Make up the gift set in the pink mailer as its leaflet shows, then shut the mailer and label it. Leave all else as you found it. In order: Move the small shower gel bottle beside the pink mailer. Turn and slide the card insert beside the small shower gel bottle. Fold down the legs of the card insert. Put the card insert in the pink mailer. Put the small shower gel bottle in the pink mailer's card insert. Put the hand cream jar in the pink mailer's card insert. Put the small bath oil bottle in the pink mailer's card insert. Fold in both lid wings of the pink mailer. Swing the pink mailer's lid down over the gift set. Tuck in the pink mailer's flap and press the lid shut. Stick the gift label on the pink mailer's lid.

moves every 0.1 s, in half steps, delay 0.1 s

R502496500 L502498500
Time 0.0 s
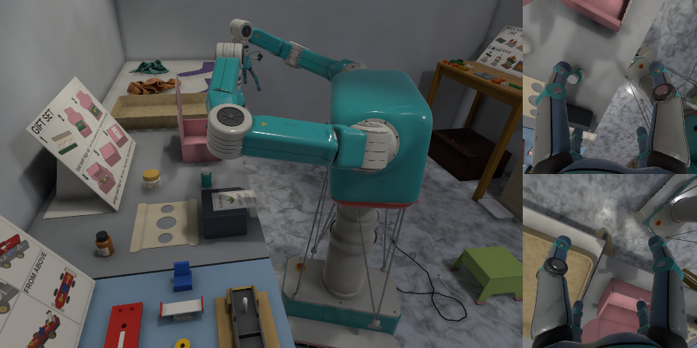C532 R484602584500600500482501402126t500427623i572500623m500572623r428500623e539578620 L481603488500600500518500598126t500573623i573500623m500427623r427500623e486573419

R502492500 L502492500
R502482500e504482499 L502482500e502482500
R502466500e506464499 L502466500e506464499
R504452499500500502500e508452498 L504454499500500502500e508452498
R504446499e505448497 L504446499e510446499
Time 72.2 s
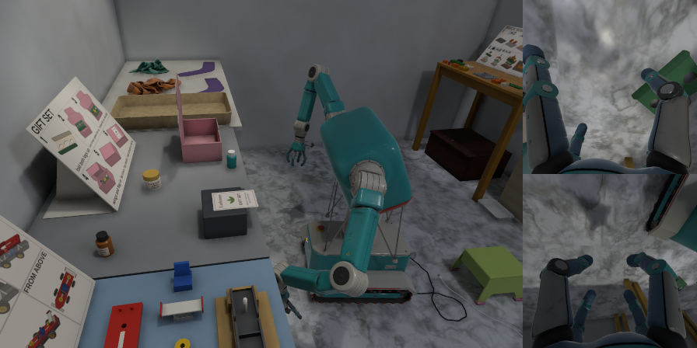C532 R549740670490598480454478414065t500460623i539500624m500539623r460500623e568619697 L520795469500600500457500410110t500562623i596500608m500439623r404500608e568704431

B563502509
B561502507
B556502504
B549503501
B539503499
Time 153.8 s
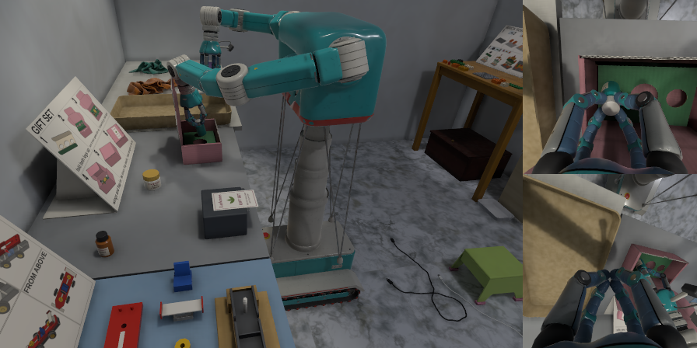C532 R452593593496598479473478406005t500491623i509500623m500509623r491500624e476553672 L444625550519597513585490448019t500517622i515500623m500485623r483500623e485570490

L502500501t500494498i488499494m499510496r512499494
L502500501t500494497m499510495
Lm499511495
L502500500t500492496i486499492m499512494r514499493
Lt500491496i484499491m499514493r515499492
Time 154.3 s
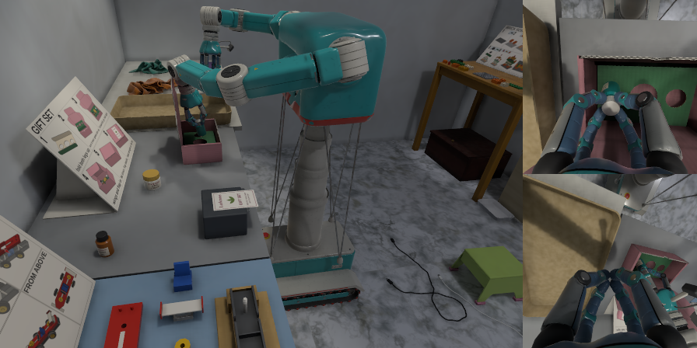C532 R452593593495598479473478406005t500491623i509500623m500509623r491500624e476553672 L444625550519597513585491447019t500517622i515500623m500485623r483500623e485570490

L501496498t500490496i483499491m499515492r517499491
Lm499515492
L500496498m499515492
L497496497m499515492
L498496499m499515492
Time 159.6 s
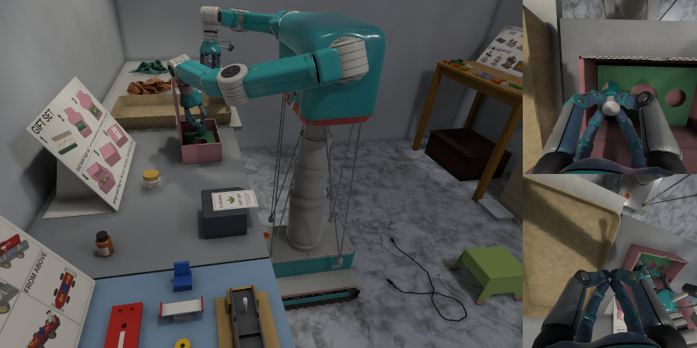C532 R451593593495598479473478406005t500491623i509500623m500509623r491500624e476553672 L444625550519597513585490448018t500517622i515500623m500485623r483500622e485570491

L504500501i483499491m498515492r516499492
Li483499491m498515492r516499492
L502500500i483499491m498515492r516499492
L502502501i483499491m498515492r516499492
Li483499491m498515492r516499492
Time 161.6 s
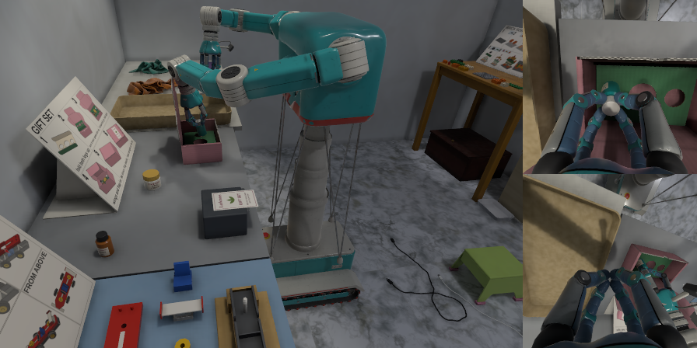C532 R451593593495598479473478406005t500491623i509500623m500509623r491500624e476553672 L444625549519597513585490448018t500517622i515500623m500485623r483500622e485571490

L502500501i483499491m498516492r516499492
L502500501i483499491m498516492r516499492
Li483499491m498516492r516499492
L502498500i483499491m498516492r516499492
L501496498i483499491m498516492r516499492
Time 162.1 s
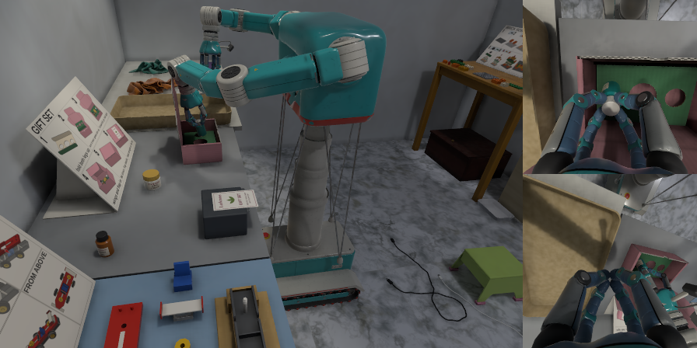C532 R452593593495598479473478406005t500491623i509500623m500509623r491500624e476553672 L444625550519597513585491447018t500517622i515500623m500485623r483500622e485571490

L499496496i483499491m498516492r516499492
Li483499491m498516492r516499492
L498494499i483499491m498516492r516499492
L500496500i483499491m498516492r516499492
L500498502i483499491m498516492r516499492
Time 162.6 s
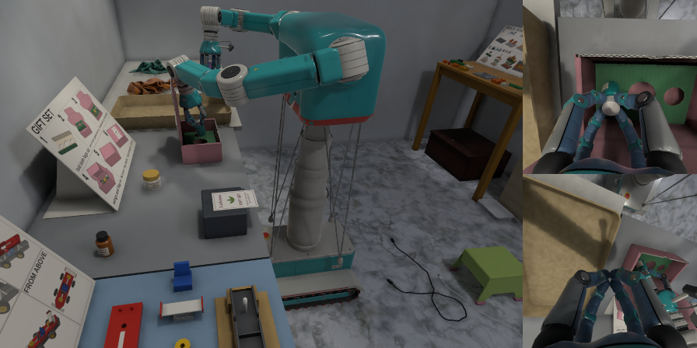C532 R451593593495598479473478406005t500491623i509500623m500509623r491500624e476553672 L444625549519597513585490447018t500517622i515500623m500485623r483500622e485571490

L502500501i483499491m498516491r516499492
L502500501i483499491m498516491r516499492
Li483499491m498516491r516499492
L504500499i483499491m498516492r516499492
L501498498i483499491m498516492r516499492
L498496499i483499491m498516492r516499492
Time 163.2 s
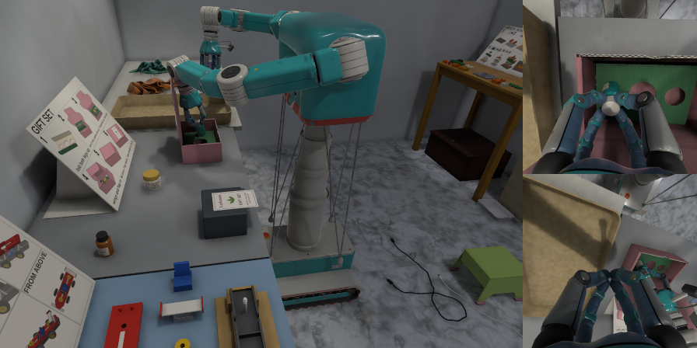C532 R452593593495598479473478406005t500491623i509500623m500509623r491500624e476553672 L444625549519597513585491447018t500517622i515500623m500485623r483500622e485571490

Li483499491m498516491r516499492
L500496500i483499491m498516491r516499492
L500494500i483499491m498516491r516499492
L498496500i483499491m498516492r516499492
L500498502i483499491m498516492r516499492
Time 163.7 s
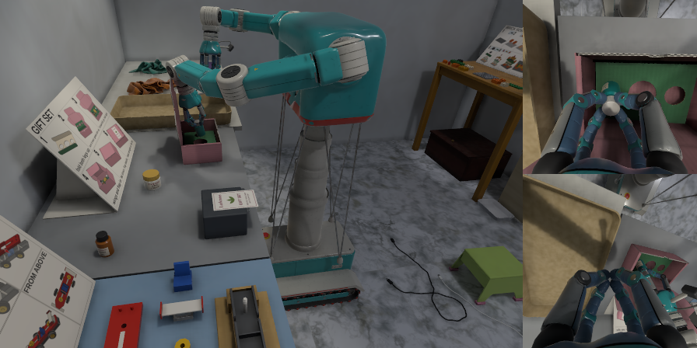C532 R451593593495598479473478406005t500491623i509500623m500509623r491500624e476553672 L443625549519597513585490448018t500517622i515500623m500485623r483500622e485570491

Li483499491m498516492r516499492
L502500501i483499491m498516491r516499492
Li483499491m498516491r516499492
L502500501i483499491m498516491r516499492
L504502499i483499491m498516491r516499492
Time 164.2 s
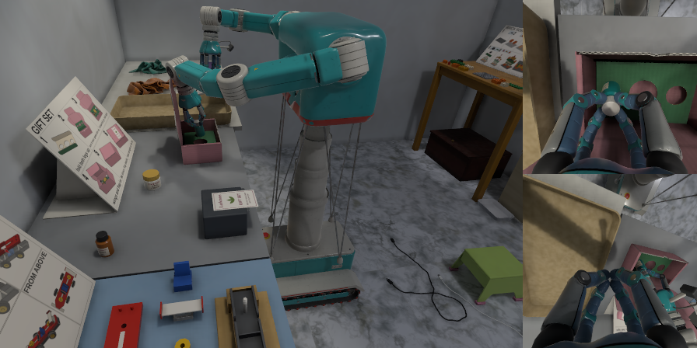C532 R452593593495598479473478406005t500491623i509500623m500509623r491500624e476553672 L443625549519597513585491447018t500517622i515500623m500485623r483500622e485571491

Li483499491m498516491r516499492
Li483499491m498516491r516499492
Li483499491m498516491r516499492
L502500500i483499491m498516491r516499492
Li483499491m498516491r516499492
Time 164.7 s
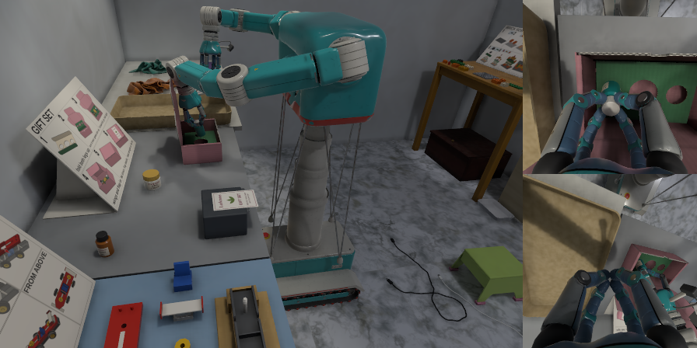C532 R452593593495598479473478406005t500491623i509500623m500509623r491500624e476553672 L443626549519597513585491447018t500517622i515500623m500485623r483500622e485571491

Li483499491m498516491r516499492
L502500500500500498500i483499491m498516491r516499492
Li483499491m498516491r516499492
Li483499491m498516491r516499492
Li483499491m498516491r516499492
L502498500i483499491m498516491r516499492
Lt500491496i483499491m498516491r516499492
Li483499491m498516491r516499492
Li483499491m498516491r516499492
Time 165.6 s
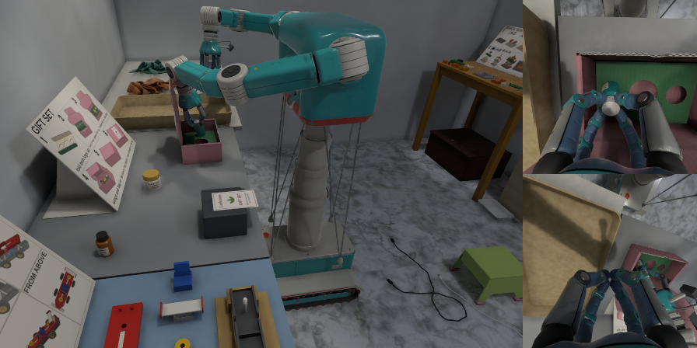C532 R452593593495598479473478406005t500491623i509500623m500509623r491500624e476553672 L443626549520597513584490447018t500517622i515500623m500485623r483500622e485571492

L500496500i483499491m498516492r516499492
L502496500i483499491m498516492r516499492
L502494500i483499491m498516492r516499492
L501494498i483499491m498516491r516499492
L501496498i483499491m498516491r516499492
Li483499491m498516491r516499492
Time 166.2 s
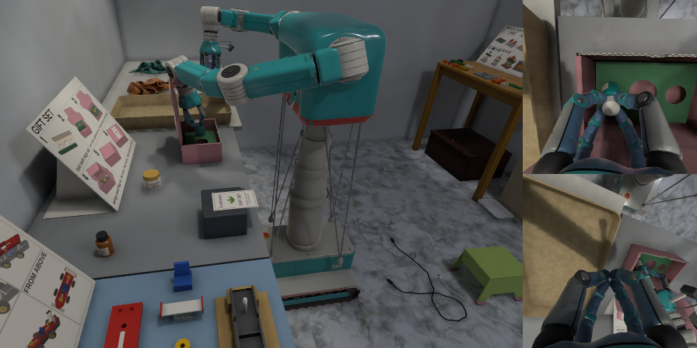C532 R451593593495598479473478406005t500491623i509500623m500509623r491500624e476553672 L443625549520597513584490447019t500517622i515500623m500485623r483500622e485571491

L502500500i483499491m498516492r516499492
Li483499491m498516492r516499492
Li483499491m498516492r516499492
Li483499491m498516491r516499492
Li483499491m498516491r516499492
Li483499491m498516491r516499492
L502498501i483499491m498516492r516499492
L503484503i483499491m498516492r516499492
L505466505499500502500i483499491m498516492r516499492
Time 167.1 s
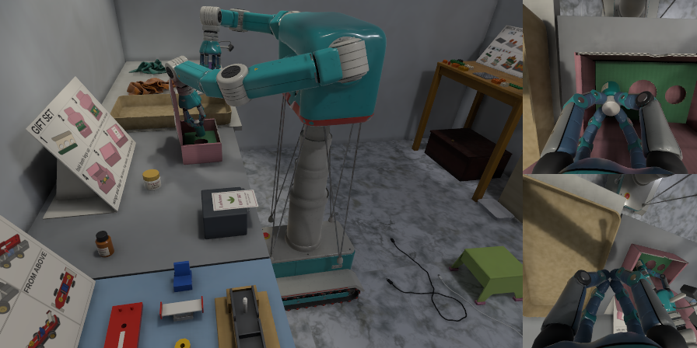C532 R451593593496598479473478406005t500491623i509500623m500509623r491500624e476553672 L444625549520597513584489448019t500517622i515500623m500485623r483500622e485570491

L503468505i483499491m498516491r516499492
Li483499491m498516491r516499492
Li483499491m498516491r516499492
Li483499491m498516491r516499492
Li483499491m498516491r516499492
L507500502i483499491m498516492r516499492
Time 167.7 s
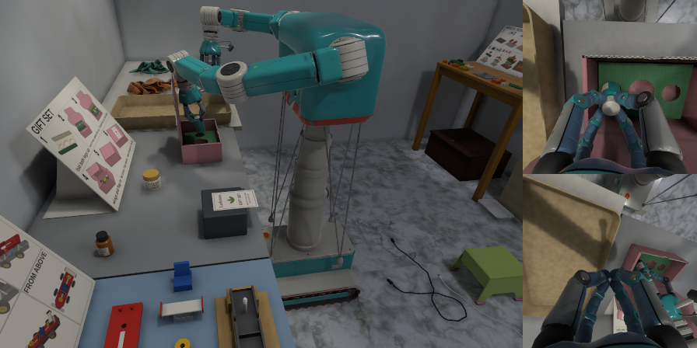C532 R451593593495598479473478406005t500491623i509500623m500509623r491500624e476553672 L444621550519597513585490448019t500517622i515500623m500485623r483500622e484569491

L512506505i483499491m498516492r516499492
L510506506i483499491m498516491r516499492
L505500503i483499491m498516491r516499492
Li483499491m498516491r516499492
Li483499491m498516491r516499492
Li483499491m498516491r516499492
L502500500i483499491m498516491r516499492
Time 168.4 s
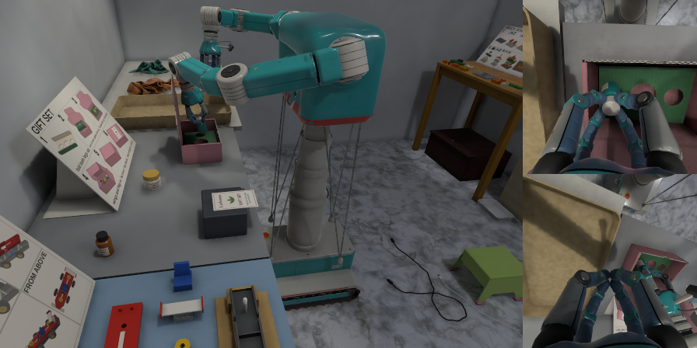C532 R451593593495598479473478406005t500491623i509500623m500509623r491500624e476553672 L445623551519597513585490448019t500517622i515500623m500485623r483500622e485570491

L502504500i483499491m498516491r516499492
L502508500i483499491m497516492r516499492
L502508500i483499491m497516492r516499492
L502508500i483499491m497516492r516499492
L500508500i483499491m497516491r516499492
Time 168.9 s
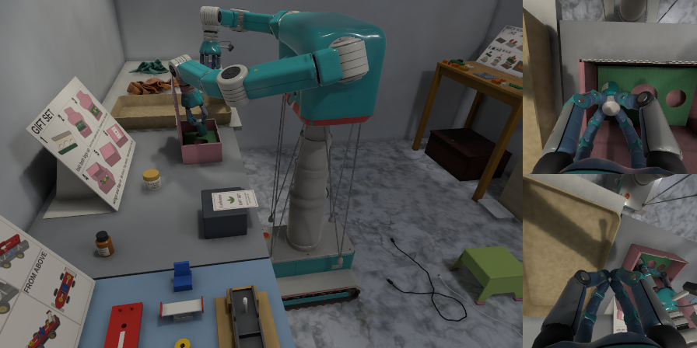C532 R451593593495598479473478406005t500491623i509500623m500509623r491500624e476553672 L445625550519597513585490448019t500517622i515500623m500485623r483500622e485571491

L502496500i483499491m497516491r516499492
Li483499491m497516491r516499492
Li484499491m497516491r516499492
Li484499491m497516491r516499492
Li484499491m497516491r516499492
Li484499491m497516491r516499492
